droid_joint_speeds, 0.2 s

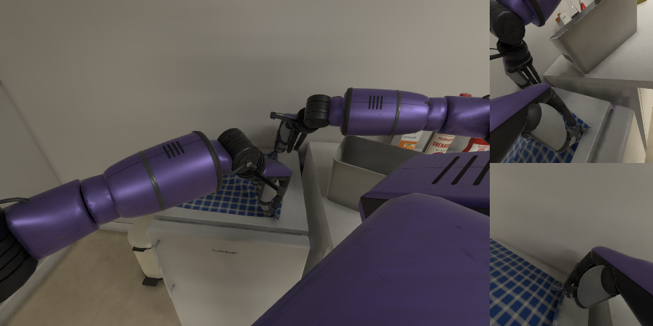R joints -26 93 24 118 43 -63 93, 722 -723 79, 27 7 -96, 70 -70 14, 0, tips 25 82 214, 37 96 219, 7 94 217, -22 93 213, -48 96 191. L joints 86 -21 -89 73 -112 56 -159, 510 -478 25, 0 0 -100, -22 97 0, 0, tips 27 -63 216, 28 -100 218, 11 -75 123, -17 -70 109, -37 -70 97. Torso joints 399. Head -38 34. Camera 130 -54 603, 65 -51 -57, -61 -79 1

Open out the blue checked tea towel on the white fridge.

[0.00, 0.00, 0.00, 0.00, 0.00, 0.00, 0.00, 1.00, 0.000, 0.000, 0.000, 0.000, 0.000, 0.000, 0.000, 0.000, 0.000, 0.000, 0.000, 0.000, 0.000, 0.000, 0.000, 0.01, 0.01, 0.01, 0.02, 0.00, 0.01, 0.01, 0.93, -0.001, 0.006, 0.002, -0.001, -0.009, 0.002, 0.002, 0.005, 0.010, 0.001, 0.002, 0.008, 0.002, 0.010, 0.015, -0.001, 0.00, 0.00]
